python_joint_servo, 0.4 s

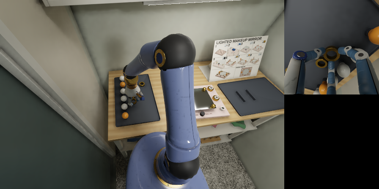R joints -4 29 17 113 -13 40 -63, 459 133 50, 0 0 -100, -5 100 0, 35, tips 0 -26 146, 23 13 146, -21 12 146. Torso joints 531. Base. Camera 14 141 707, 59 -9 -80, -15 -99 0
arm.servo_j([-0.070, 0.509, 0.303, 1.977, -0.225, 0.691, -1.105])
arm.gripper.move(0.035)
arm.move_thumb(0.000, -0.026, 0.146)
arm.move_index(0.023, 0.013, 0.146)
arm.move_middle(-0.021, 0.012, 0.146)
torso.move(0.531)
base.move(0.000, 0.000, 0.000)

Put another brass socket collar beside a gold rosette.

arm.servo_j([0.112, 0.365, 0.306, 2.088, -0.160, 0.711, -1.247])
arm.gripper.move(0.020)
arm.move_thumb(0.000, -0.012, 0.140)
arm.move_index(0.004, 0.003, 0.138)
arm.move_middle(-0.002, 0.001, 0.137)
